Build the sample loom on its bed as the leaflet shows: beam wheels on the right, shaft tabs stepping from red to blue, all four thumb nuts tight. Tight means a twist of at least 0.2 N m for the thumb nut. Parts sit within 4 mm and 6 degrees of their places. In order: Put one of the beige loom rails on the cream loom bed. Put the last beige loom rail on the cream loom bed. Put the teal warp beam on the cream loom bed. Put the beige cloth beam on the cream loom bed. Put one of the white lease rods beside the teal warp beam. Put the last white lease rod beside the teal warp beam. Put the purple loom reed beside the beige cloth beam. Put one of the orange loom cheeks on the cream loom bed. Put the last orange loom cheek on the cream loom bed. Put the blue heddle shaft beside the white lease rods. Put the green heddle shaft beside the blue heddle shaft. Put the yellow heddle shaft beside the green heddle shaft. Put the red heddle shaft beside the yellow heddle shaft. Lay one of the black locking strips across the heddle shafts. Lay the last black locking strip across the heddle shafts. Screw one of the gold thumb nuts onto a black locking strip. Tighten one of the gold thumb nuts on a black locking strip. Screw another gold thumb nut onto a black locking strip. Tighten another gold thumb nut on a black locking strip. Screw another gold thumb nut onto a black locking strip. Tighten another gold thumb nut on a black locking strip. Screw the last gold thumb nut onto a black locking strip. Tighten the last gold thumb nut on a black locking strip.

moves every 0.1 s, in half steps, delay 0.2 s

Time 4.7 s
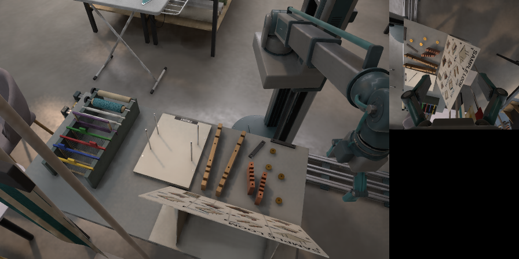C553 R580642326500600500504500400096e583596347

B555476524
B551477523
B547478521
B543479519
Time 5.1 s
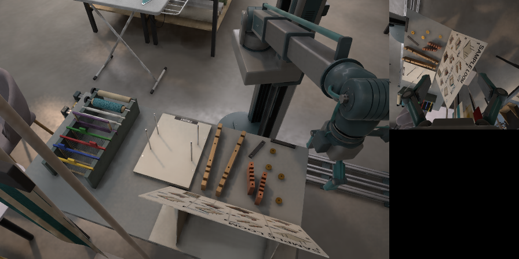C553 R571642332500600500512500401096e572596354

B538481517
B533482515
B528484513
B524487511
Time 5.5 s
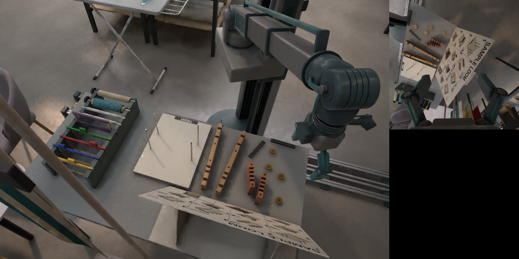C553 R565642338500600500517500402096e564596360

B519489509
B514491507
B509495505
B504498502
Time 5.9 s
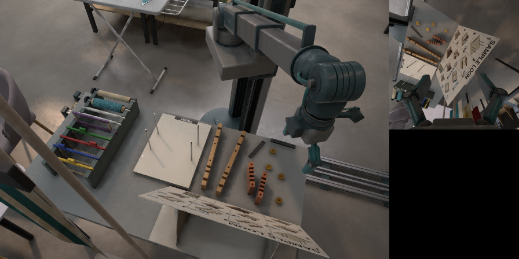C553 R561642342500600500521500402096e560596364

hold
hold
hold
hold
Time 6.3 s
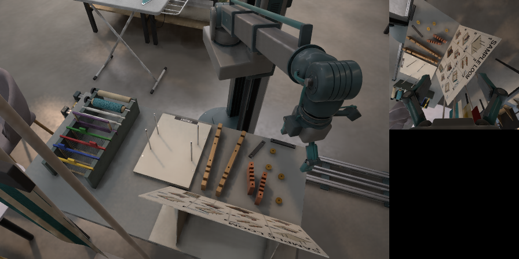C553 R561642343500600500522500402096e559596365

hold
hold
R497512512500500500460
R493526527500498500460
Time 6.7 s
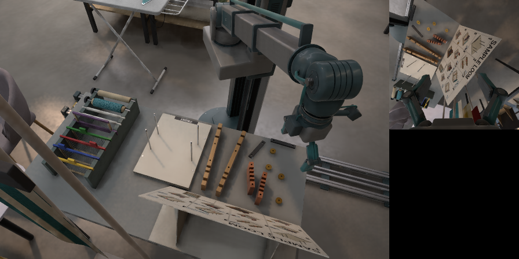C553 R561642343500600500522500402096e559596365

R486550550500492500460
R479566567500486500460
R475582583500480500460
R474588590500476500470
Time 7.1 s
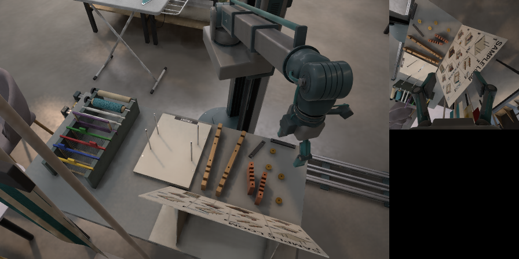C553 R559648348500600500524500403071e558599369

R476594593500472500500
R476596593500472500500
R476596593500472500500
R474594594500472500500
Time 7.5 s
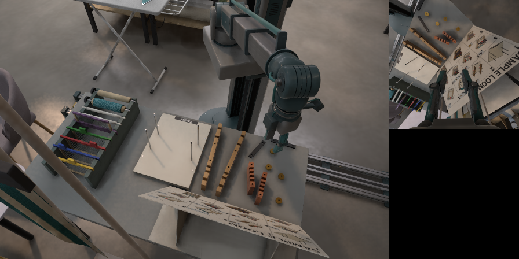C553 R554663364500600500538500407034e554614384

R473594594500472500500
R472596592500472500500
R474600590500470500500
R476604585502470500500
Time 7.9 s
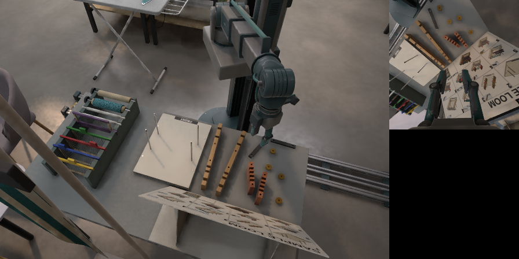C553 R550680380500600500553500415034e550629400

R479606579500470500500
R480610573500470500500
R483616566500470500500
R485622558500470500500
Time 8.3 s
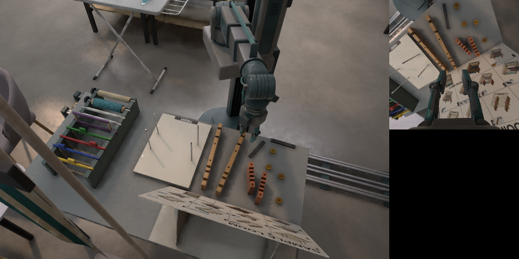C553 R545698394500600500567500426034e546645416

R488626550500470500500
R491626541500468502500
R492628533500468502500
R493628525500470500500
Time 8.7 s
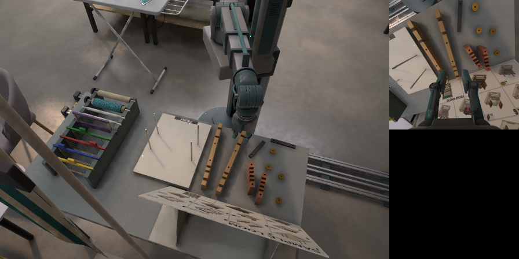C553 R543719404500600500580500439034e543664427

R496628517500474500500
R497622512500480500500
R499602508500488500500
R498574504500494500500
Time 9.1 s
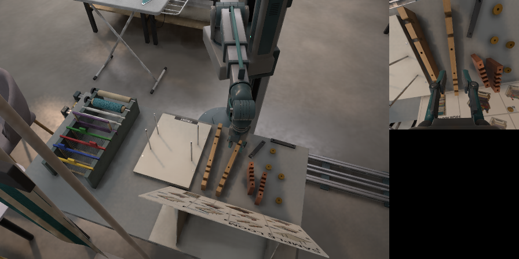C553 R541741408500600500589500454034e542683432

R498544502
R500522500
hold
R500502500
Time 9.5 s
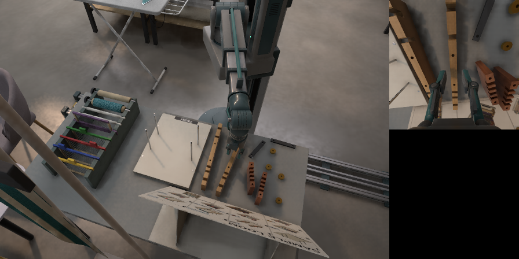C553 R541754408500600500591500458034e542695433

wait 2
R498512502
R498526502
R500540502
R500544502
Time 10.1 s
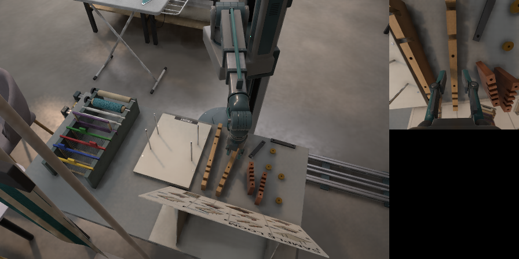C553 R541755409500600500591500458034e542697433

R500542500
R500534500
R500520500
R500510500
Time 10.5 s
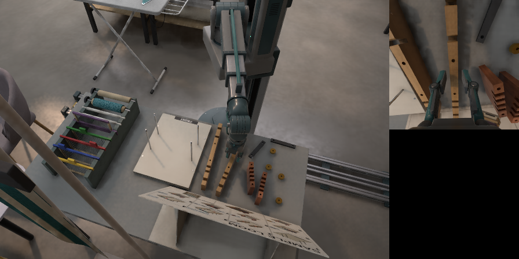C553 R541762409500600500591500458034e542703433

hold
hold
hold
R500500500500502500466
hold
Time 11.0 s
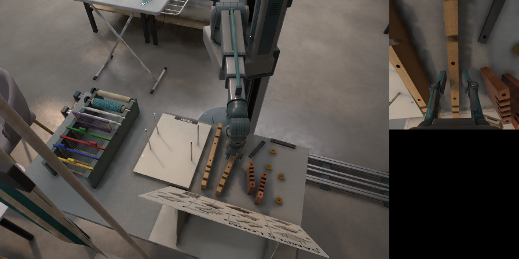C553 R541765409500600500591500458034e542705433

hold
hold
hold
hold
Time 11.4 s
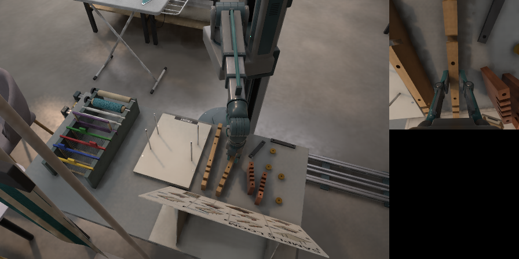C553 R541765409500600500590500457017e542705433

R500492500
R500476502
R496452502500498500500
R493426505
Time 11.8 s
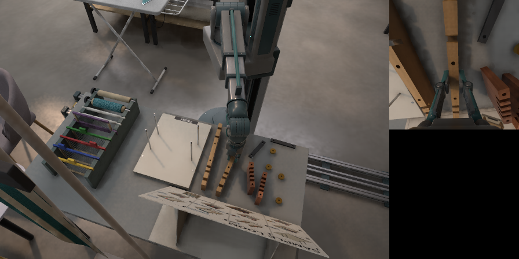C553 R541764409500600500590500457017e542705433

R483406508500496500500
R471392511500494500500
R455388515500494500500
R442394519500494500500
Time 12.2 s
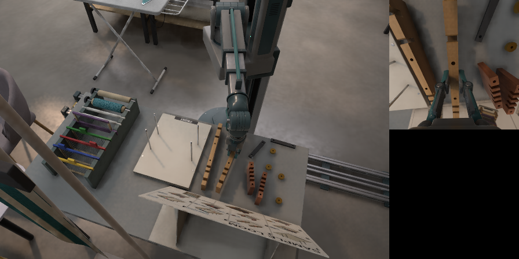C553 R540754409500600500591500458017e541696434

R426404523500494500500
R415416528500492500500
R405424533
R401430535500494502500
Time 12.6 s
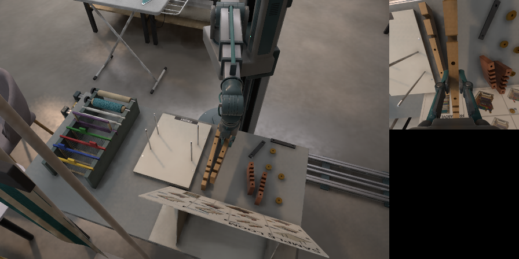C553 R531735412500600500592500462017e533680437

R401434535500494502500
R405440535500494502500
R417456532
R434478526500496500500
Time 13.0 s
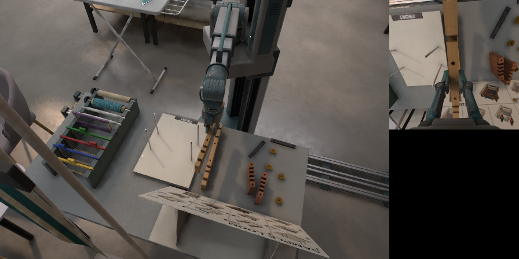C553 R514723418500600500594500465017e519670442

R455496515
R477504507
R490506501
R498506498
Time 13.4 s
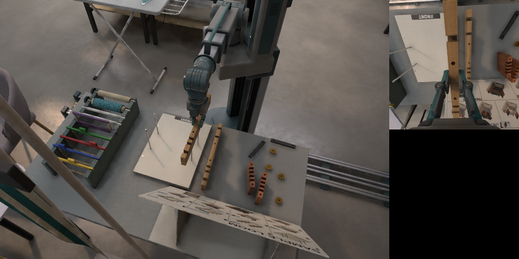C553 R502718423500600500595500468017e509665446

hold
hold
hold
R500500500
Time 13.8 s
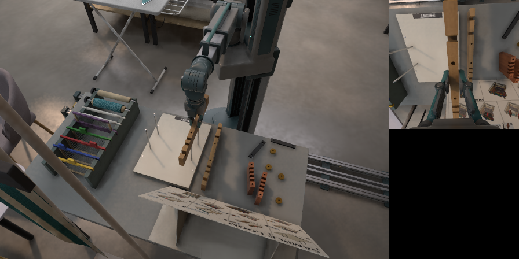C553 R500719423500600500595500468017e508666446

R500504500
R498506502
R498508502
R498510502
R498510500
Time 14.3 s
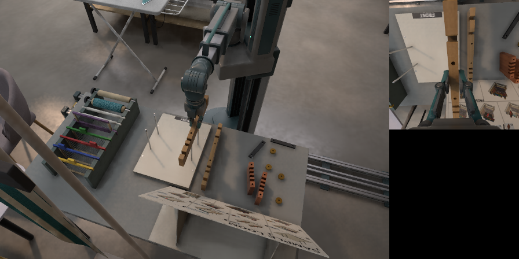C553 R500720423500600500595500468017e508667446

R500512500
R500512500
R500512502
R500512500
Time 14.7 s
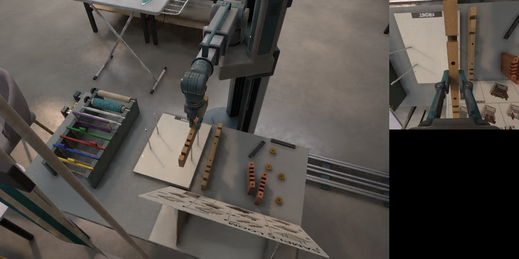C553 R500722423500600500595500468017e508669446

R500510500
R500510500
R500510500
R500510500
